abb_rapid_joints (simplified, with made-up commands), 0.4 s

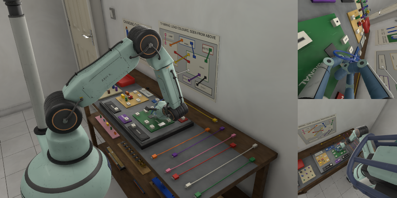R joints 9 50 111 82 64 -112, 466 151 61, 12 87 -47, 81 18 55, 11, tips 0 0 141, -17 -10 105, -11 17 147. Torso joints 320. Base. Camera -118 -802 758, 43 76 -49, 84 -53 -8
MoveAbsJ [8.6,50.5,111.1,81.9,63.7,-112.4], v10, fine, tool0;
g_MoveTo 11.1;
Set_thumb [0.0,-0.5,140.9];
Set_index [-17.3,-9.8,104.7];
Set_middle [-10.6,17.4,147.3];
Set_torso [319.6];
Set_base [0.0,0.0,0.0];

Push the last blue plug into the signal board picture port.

MoveAbsJ [8.3,51.4,110.4,82.2,63.3,-112.5], v20, fine, tool0;
g_MoveTo 0.0;
Set_thumb [0.0,9.5,134.3];
Set_index [-17.4,-9.8,104.5];
Set_middle [-1.7,-1.7,140.4];
Set_base [0.0,0.1,0.0];
